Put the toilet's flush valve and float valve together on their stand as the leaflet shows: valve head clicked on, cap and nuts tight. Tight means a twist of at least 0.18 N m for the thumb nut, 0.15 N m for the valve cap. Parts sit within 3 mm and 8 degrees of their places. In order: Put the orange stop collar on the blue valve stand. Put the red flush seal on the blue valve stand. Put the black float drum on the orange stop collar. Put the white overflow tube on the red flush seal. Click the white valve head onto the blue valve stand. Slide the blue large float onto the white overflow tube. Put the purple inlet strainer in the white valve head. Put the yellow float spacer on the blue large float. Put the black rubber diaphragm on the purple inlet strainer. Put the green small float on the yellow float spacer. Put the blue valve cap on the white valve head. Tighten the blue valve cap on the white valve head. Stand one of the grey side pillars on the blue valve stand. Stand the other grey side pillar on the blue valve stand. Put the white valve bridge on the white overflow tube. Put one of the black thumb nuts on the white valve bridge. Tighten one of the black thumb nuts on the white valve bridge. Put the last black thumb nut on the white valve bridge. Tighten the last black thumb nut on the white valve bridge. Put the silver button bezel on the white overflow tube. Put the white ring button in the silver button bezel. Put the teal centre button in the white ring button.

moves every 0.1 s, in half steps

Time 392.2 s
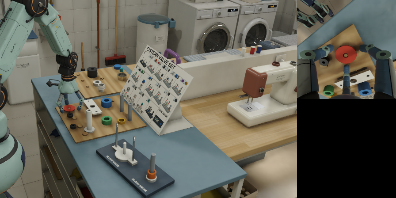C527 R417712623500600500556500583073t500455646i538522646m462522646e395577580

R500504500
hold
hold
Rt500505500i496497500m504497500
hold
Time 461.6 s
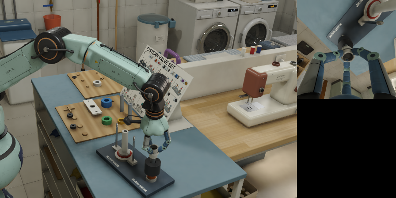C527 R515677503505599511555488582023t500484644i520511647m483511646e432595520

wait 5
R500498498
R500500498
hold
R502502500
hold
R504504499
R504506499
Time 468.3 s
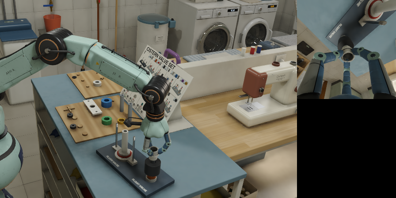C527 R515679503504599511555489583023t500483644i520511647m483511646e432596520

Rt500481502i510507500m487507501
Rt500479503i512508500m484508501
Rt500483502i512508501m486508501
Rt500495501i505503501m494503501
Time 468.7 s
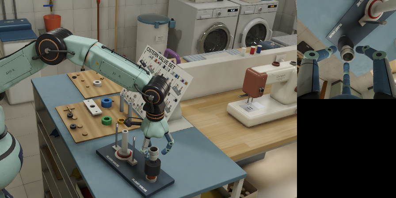C527 R515679503504599511555489582057t500462647i532518646m468518646e432596520

Ri501501500m499501500
Rt500502500
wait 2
R500490500498500500500
R502476502496498501500
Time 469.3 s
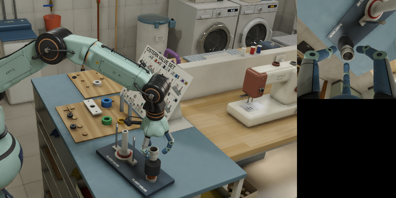C527 R515678503504599510555490583057t500464647i532518646m468518646e432595520

R501462504496496501500
R498456508496496501500t500499500i501500500m499500500
R489452522496494501500
R481454543494490501500t500498500i501501500m499501500
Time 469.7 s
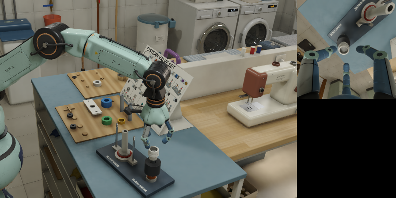C527 R515669505503600507553492585058t500463647i532518646m468518646e430592523

R471472566493488503500t500499500
R461492582495486503500t500499500i501501500m499501500
R456502587496484501500
R452504586496484501500t500499500i501501500m499501500
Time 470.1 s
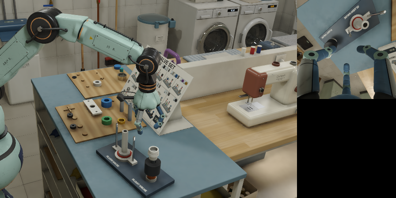C527 R506666524502600502542497591060t500462647i533519646m467519646e423583532

R452504586495486503500t500499500
R456502587495486503500t500498500i501501500m498501500
R458504587498486502500t500499500i501500500
R456506587500486502500t500499500i502500500
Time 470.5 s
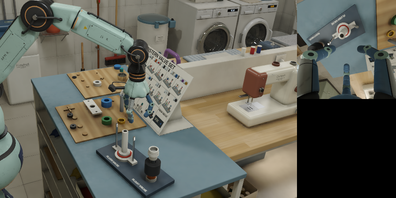C527 R498667541501600500533500594063t500460647i534520646m466520646e415576541

R456506587500484502500t500499500
R458504587502484500500i502501500m499500500
R458504589502486500500t500499500i501501500
R458502589500486500500t500499500i501501500m499501500
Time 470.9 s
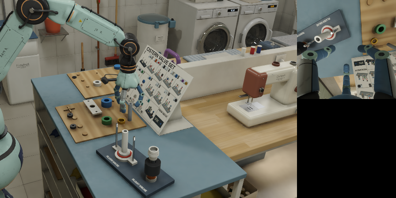C527 R488668560501600499523500597065t500459647i536520646m465520646e409573548

R455502593500486500500t500499500m499501500
R455500591502486502500t500498500i501501500m498501500
R456500589502484502500
R455500585502486500500i501501500
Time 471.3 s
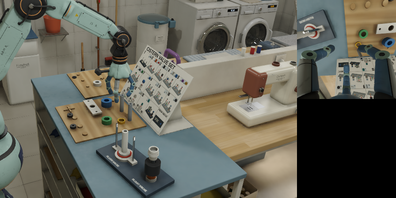C527 R478668583500600499510501600068t500458647i536521646m463521646e404571554

R455502583502486500500t500499500
R454504587502484500500t500499500i502501500m499501500
R456506587502486500500t500499500
R458506587500486502500t500498500m499501500
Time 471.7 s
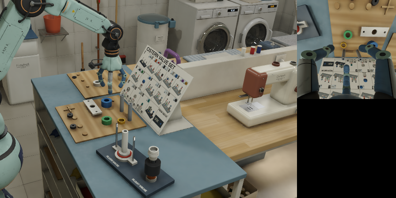C527 R468669602501600500499500600070t500457647i538522646m463522646e400570560

R454508587500486502500
R452510586502486500500m499501500
R457516583502486500500
R465528583502488500500
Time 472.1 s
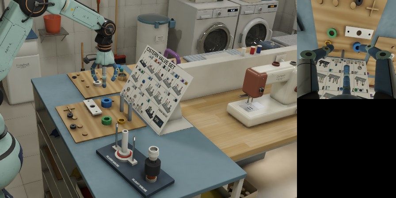C527 R459672621500600499488501599072t500455647i538522646m462522646e399573568

R484546580502490500500
R501560576502492500500
R508566561502494500500
R508564542502496500500
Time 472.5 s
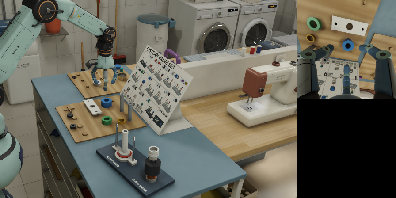C527 R459685636500600499483501599072t500455647i538522646m462523646e405581579

R507558524
R505550513
R503542507
R502534502
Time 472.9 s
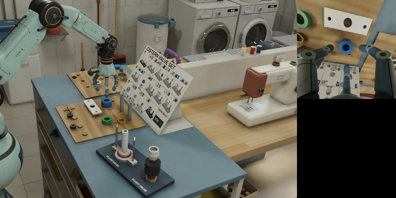C527 R460695638500600500483500598072t500455647i538522646m462523646e409588585

R500520500
R500508498
R500504498
hold
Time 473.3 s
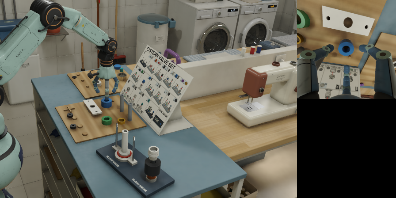C527 R460698638500600500483500598072t500455647i538522646m462523646e409589585

hold
hold
R500504500
R502510500t500501500i499499500m501499500
R502516500i500500501m500499500
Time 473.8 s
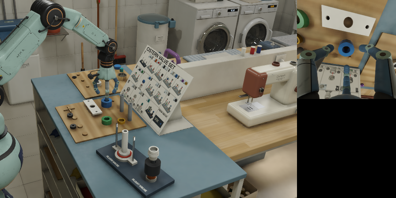C527 R460699638500600500483500598072t500456647i538522646m462522646e410589585

R502522500i499499500m501499500
R500528500t500501500
R498532500
R500530498
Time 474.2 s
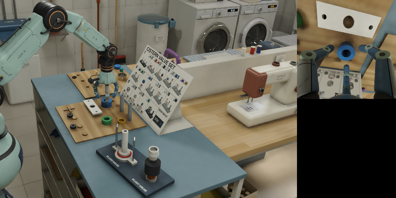C527 R460706638500600500483500598070t500457647i537521646m462522646e411592587

R500528498
R500520500
R500516502
R500510500
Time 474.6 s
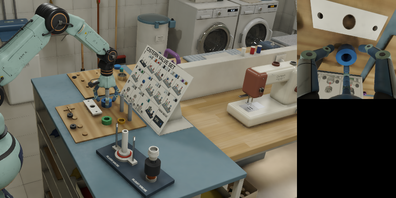C527 R460710638500600500483500598070t500457647i537521646m462522646e413594588

R502506500
hold
hold
Rt500505500i496498500m504498500
hold
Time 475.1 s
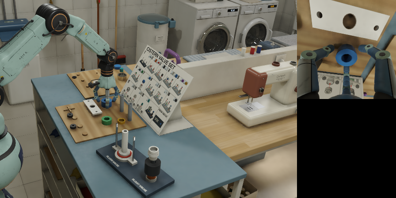C527 R460710638500600500483500598068t500458647i536521646m463521646e413595589

Rt500505500i496498500m504498500
Rt500505500i496498500m504498500
Rt500505500i496498500m504498500
Rt500505500i496498500m504498500
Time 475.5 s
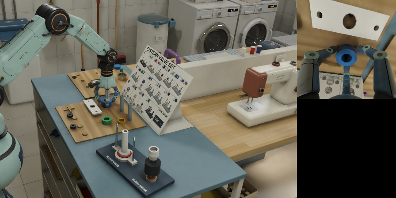C527 R460710638500600500483500598056t500465647i532518646m468519646e413595588

Rt500505500i496498500m504497500
Rt500505500i496498500m504497500
Rt500501500i499499500m504498500
Rt500504499i496497499m504498499
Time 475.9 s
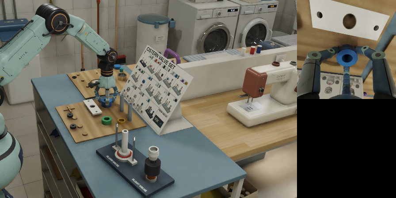C527 R460710638500600500483500598050t500468647i529517647m471517647e413595588

Rt500509497i490494497m510494497
Rt500514495i483490494m516491494
Rt500514495i483490493m516490493
hold
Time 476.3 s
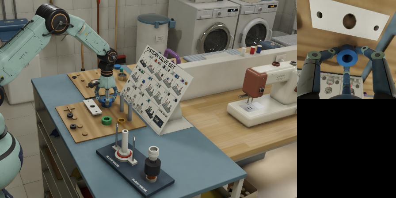C527 R460710638500600500483500598047t500470646i528516646m472516646e413595588

hold
R500492498m515491494
R500484498
R498474498
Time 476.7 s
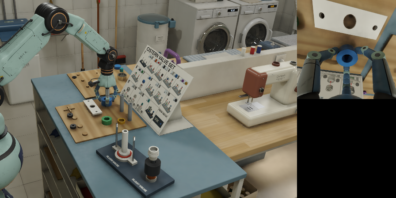C527 R460709638500600500483500598047t500469646i528516646m472516646e413594588

R498466500
R502452502
R503440505
R501430504
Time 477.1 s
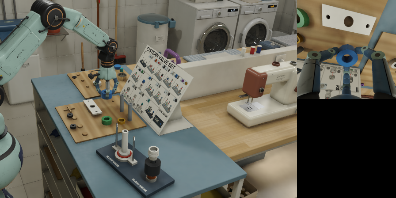C527 R460697639500600500483500598047t500469646i528516646m472516646e410589585

R502420500
R504412493
R505410483
R508418469
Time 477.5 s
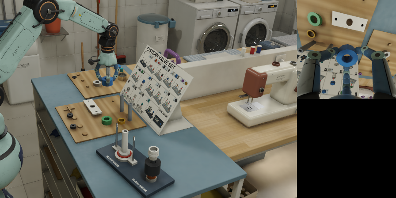C527 R461680637500600500483500598047t500469646i528516646m472516646e405582580

R511428455
R514444438
R520460422
R524478413
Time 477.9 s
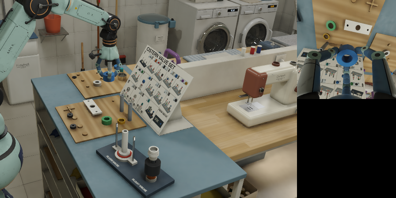C527 R464667624500600501483499598047t500469646i528516646m472516646e402575571

R524492411
R528496410
R530494410498500500500
R528496412
